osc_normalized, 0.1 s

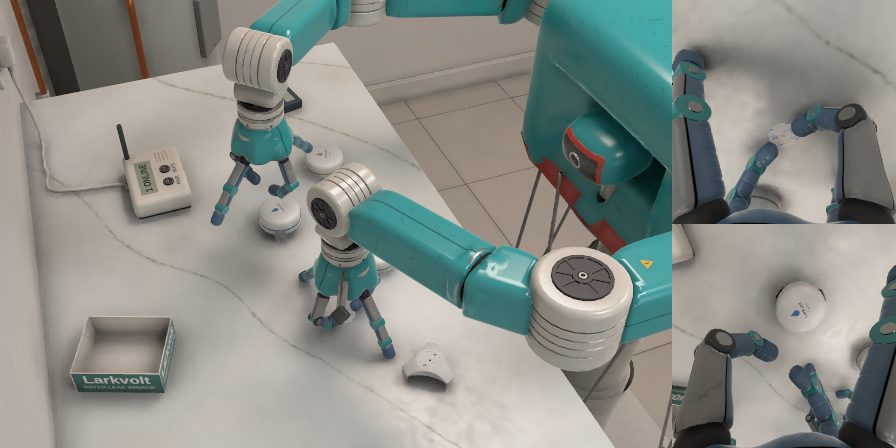R 563 -150 103, 2 -4 -100, -54 84 -5, 19, tips 0 -16 111, 96 0 109, 0 16 111, -96 0 109. L 508 30 3, -1 1 -100, 93 36 0, 21, tips 0 18 111, 85 0 117, 0 -17 111, -89 0 115. Camera 741 640 811, -24 -67 -70, -94 34 0

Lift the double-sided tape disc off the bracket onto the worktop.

[0.000, 0.000, 0.000, 0.000, 0.000, 0.000, 0.70, 0.000, 0.000, 0.000, 0.000, 0.000, 0.000, 0.000, 0.000, 0.000, 0.000, 0.000, 0.000, 0.000, 0.000, 0.000, 0.000, 0.000, 0.000, 0.89, 0.000, 0.005, 0.006, 0.004, 0.000, -0.007, 0.000, -0.010, 0.011, 0.000, 0.000, 0.000]
